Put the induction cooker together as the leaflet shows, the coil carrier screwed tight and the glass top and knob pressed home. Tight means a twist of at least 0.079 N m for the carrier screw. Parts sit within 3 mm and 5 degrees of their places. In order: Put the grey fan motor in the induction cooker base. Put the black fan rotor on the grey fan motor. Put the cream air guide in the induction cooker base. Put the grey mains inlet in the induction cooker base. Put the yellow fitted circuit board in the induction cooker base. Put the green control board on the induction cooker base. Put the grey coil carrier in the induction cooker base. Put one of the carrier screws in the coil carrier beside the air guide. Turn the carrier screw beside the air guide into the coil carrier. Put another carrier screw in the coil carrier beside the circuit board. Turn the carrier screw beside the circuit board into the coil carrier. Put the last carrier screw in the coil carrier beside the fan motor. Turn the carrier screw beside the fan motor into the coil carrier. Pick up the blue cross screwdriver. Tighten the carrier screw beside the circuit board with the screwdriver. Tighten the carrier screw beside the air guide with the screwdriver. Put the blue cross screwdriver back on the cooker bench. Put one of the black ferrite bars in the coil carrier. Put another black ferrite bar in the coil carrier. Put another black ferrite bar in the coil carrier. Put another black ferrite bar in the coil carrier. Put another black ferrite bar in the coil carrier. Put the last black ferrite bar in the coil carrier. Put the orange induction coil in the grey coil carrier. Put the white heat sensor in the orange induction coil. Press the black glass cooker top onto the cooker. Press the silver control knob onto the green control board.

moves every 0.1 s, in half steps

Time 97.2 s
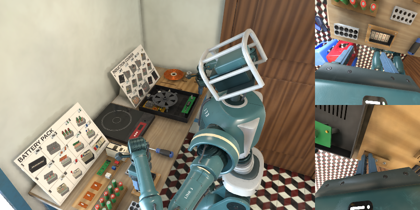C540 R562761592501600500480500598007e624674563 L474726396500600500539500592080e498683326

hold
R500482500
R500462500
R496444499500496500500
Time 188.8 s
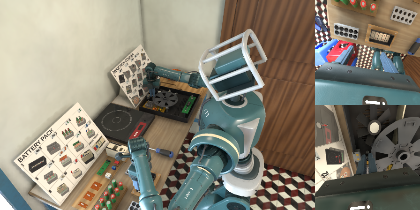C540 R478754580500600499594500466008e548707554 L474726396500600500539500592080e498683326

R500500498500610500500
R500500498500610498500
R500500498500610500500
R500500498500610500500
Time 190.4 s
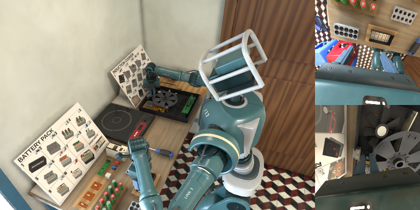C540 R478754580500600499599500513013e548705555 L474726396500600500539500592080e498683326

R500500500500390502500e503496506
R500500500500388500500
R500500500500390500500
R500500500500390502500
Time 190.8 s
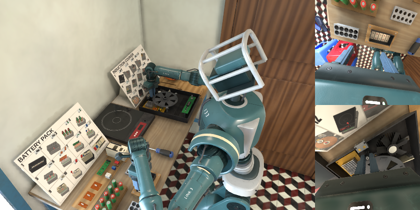C540 R478754580500600499557501582013e549704556 L474726396500600500539500592080e498683326

R500500500500390502500
R500500502500390500500
R500500500500390500500
R500500500500390500500
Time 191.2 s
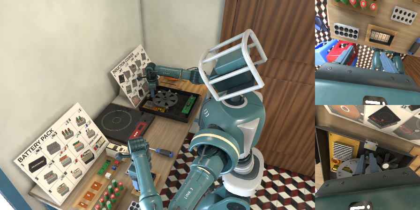C540 R478754580500600499477501597013e550702558 L474726396500600500539500592080e498683326

R500500500500390500500
R500500500498390500500e500498500
R500500500500388500500
R500500500500388500500
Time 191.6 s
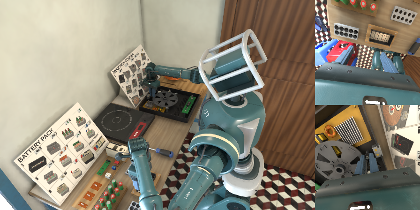C540 R478754580500600499412501548013e550701558 L474726396500600500539500592080e498683326

R500500500500390500500
R500500502500390500500
R500500500500390502500
R500500500498390500500
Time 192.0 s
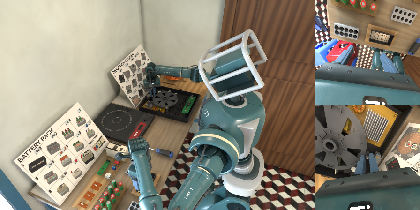C540 R478754580500600499405500467013e550699559 L474726396500600500539500592080e498683326

R500500500500390500500
R498500500500390500500
R500500500500398500487
R500500498500436500500
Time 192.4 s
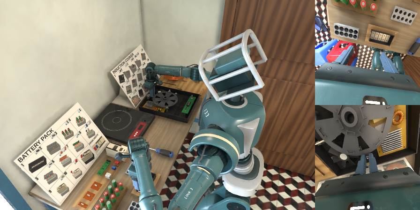C540 R478754580500600499455499411008e550697559 L474726396500600500539500592080e498683326

R500500498500476500500
hold
hold
hold
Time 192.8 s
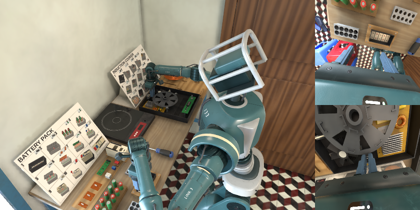C540 R478754580500600499459499409007e550697559 L474726396500600500539500592080e498683326

hold
R500500500500546500500
R500500500500592500500e499510496
R500500500500610500500
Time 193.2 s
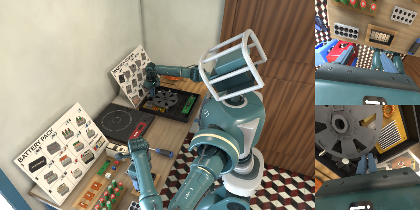C540 R478754580500600499424500435007e550698559 L474726396500600500539500592080e498683326

R500500500500612500500
R500500498500610500500
R500500498500610500500
R500500498498612500500
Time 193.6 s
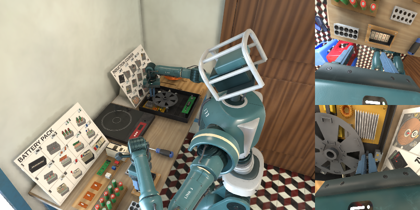C540 R478754580500600499401500513007e550699559 L474726396500600500539500592080e498683326

R500500498500612500500
R500500498500610500500
R500500500498610500500e497512494
R500500500500612500500
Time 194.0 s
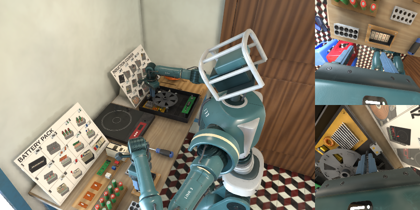C540 R478754580500600499443501582007e550701558 L474726396500600500539500592080e498683326

R500500500500612500500
R498500500500612500500
R498500500500612500500
R498500500500610500500
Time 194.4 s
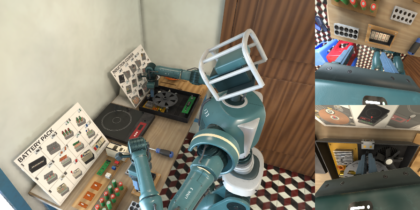C540 R478754580500600499523501597007e550703557 L474726396500600500539500592080e498683326

R498500500500612500500
R500500500500612500500
R500500500500612500500e495514493
R500500500500610500500
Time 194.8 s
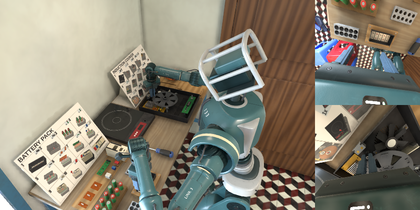C540 R478754580500600499588500548007e549705556 L474726396500600500539500592080e498683326

R500500500500610500500
R500500500500610500500
R500500500500610500500
R500500500500612500500
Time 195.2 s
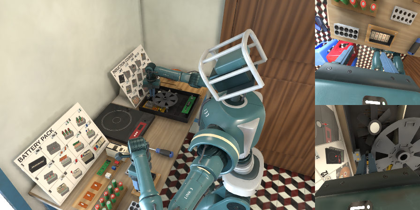C540 R478754580500600499594500467007e548707555 L474726396500600500539500592080e498683326

R500500500500612500500
R500500500500610500500
R500500500500610500500e492512489
R500500500500610500500
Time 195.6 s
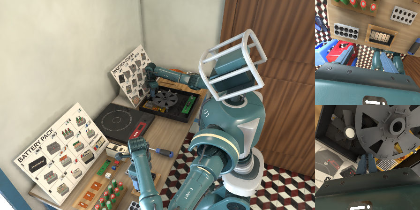C540 R478754580500600499539499408007e547709553 L474726396500600500539500592080e498683326

R500500500500604500515
R500500500500564500505
R500500500498516500500
R500500500500458500500
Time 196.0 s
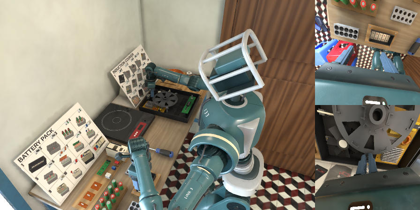C540 R478754580500600499506499400007e547710552 L474726396500600500539500592080e498683326

R500500500500412500500
R500500500500392500500
R500500500500390500500
R500500500498390500500
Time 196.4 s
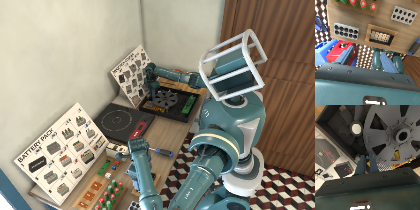C540 R478754580500600499576499435012e548708554 L474726396500600500539500592080e498683326

R500500502500388500500e503494504
R500500500500390502500
R500500498500390500500
R500500500500390500500
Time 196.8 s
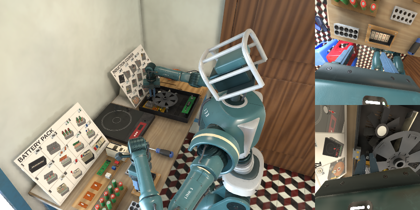C540 R478754580500600499599500513012e548706555 L474726396500600500539500592080e498683326

R500500500500390500500
R500500500500390500500
R500500500498390500500
R500500500498390502500
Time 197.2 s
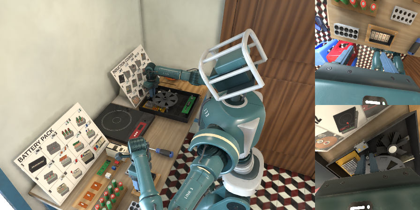C540 R478754580500600499557501582013e549703556 L474726396500600500539500592080e498683326

R500500500500388502500
R500500502500390500500
R500500502500390500500e498498500
R500500500500390500500
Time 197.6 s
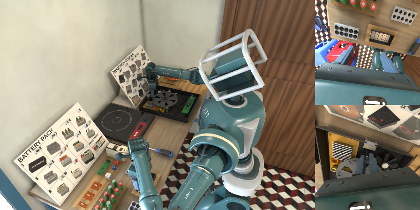C540 R478754580500600499477501597013e550702557 L474726396500600500539500592080e498683326

R500500498500390500500
R498500500498390502500
R500500500498390502500
R500500500500388500500
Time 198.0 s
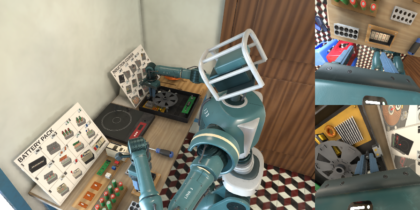C540 R478754580500600499412501548012e550700558 L474726396500600500539500592080e498683326

R500500500500390500500
R500500500500390500500
R500500500500390500500
R500500500500390500500
